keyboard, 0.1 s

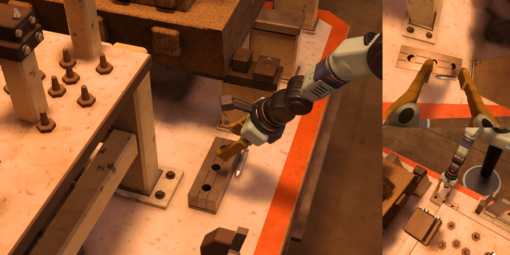R 59 828 857, -50 80 34, 40 -13 91, 56. Camera 934, -2 68 74, 100 3 0

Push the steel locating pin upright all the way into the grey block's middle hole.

-
